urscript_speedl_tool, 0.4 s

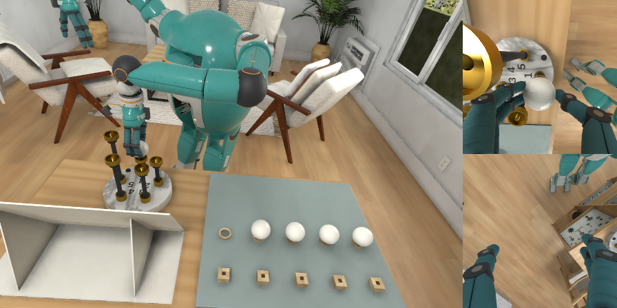R -525 321 1003, 0 100 0, 80 0 -61, 126, tips 0 -75 146, 12 74 147, -12 74 147. L -229 506 643, 0 100 0, 3 0 100, 43, tips 0 31 145, 12 -29 146, -12 -30 147. Base. Camera 646, 6 62 78, 100 -10 0

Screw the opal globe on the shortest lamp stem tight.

speedl(in_tool([0.000, 0.000, 0.000, 0.00, 0.00, 0.00]), a=5) # right
rq_move(0) # right
set_thumb([0.000, 0.000, 0.000]) # right
set_index([0.000, 0.000, 0.000]) # right
set_middle([0.000, 0.000, 0.000]) # right
speedl(in_tool([0.001, -0.002, 0.000, 0.00, 0.00, 0.50]), a=5) # left
rq_move(197) # left
set_thumb([0.000, 0.000, 0.000]) # left
set_index([0.000, 0.000, 0.000]) # left
set_middle([0.000, 0.000, 0.000]) # left
set_base([0.000, 0.000, 0.000])
